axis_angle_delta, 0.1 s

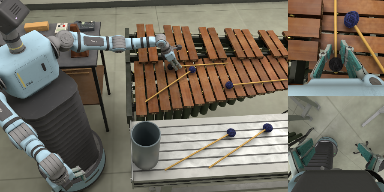R 553 -212 966, 0 0 -100, 0 -100 0, 120. L 414 717 909, 33 37 -87, 75 -66 0, 26. Camera 998 -255 1938, -43 48 -77, 75 66 0

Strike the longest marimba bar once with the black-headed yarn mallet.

right position: 0.0 0.0 0.0
left position: 0.0 0.0 0.0; rotation: 0.66 -0.75 0.00 0.5; gripper: 0.0
